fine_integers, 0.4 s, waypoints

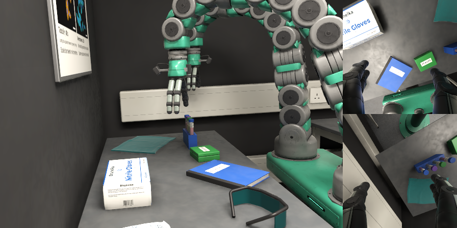R 416 -473 243, 0 0 -100, 37 93 0, 126, tips 0 -75 146, 12 74 147, -12 74 147. L 533 -16 219, 0 0 -100, -37 -93 0, 126, tips 0 75 145, 12 -74 147, -12 -74 147. Camera 626 1010 365, -6 -98 -16, -100 7 -5
41601,-47346,24286,5927,30849,-2,12610,0,-7487,14560,1152,7361,14675,-1151,7361,14675,53291,-1608,21918,-30850,5934,7,12610,0,7516,14544,1151,-7410,14652,-1151,-7410,14652

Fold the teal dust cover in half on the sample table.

42712,-46649,23834,5927,30849,-2,11292,0,-6287,14559,1151,6261,14675,-1152,6261,14675,53291,-1608,21918,-30850,5934,7,12610,0,7516,14544,1151,-7410,14652,-1151,-7410,14652
